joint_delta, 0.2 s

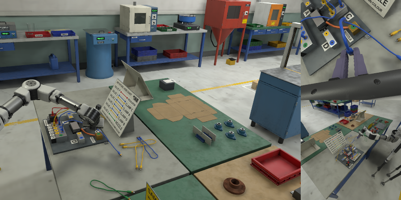R joints -59 103 101 105 -64 -100 -116, 761 211 193, 15 66 -73, 95 -30 -8, 13. Torso joints 681. Base. Camera 550 -1113 1003, 35 83 -43, 93 -36 5

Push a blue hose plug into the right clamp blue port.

R432483519541524531466488 T504
